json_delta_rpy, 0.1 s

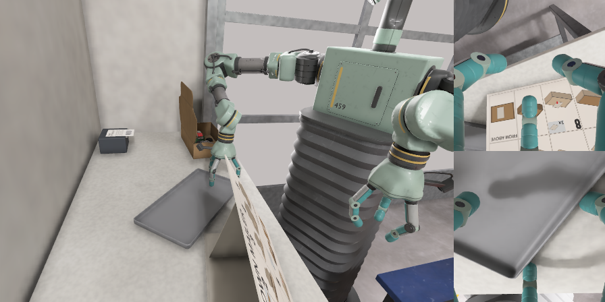R 340 -321 24, 14 5 -99, -92 -36 -15, 107, tips 0 -61 147, 53 31 147, -53 32 147. L 367 211 202, 0 -1 -100, 35 94 0, 52, tips 0 34 147, 30 -17 147, -30 -17 147. Base. Camera 895 287 549, -62 -65 -44, -75 66 8

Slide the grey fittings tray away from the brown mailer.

{"right": {"position": {"x": 14.1, "y": 3.3, "z": 0.2}, "rotation": {"roll": 0.1, "pitch": -0.5, "yaw": 0.0}}}
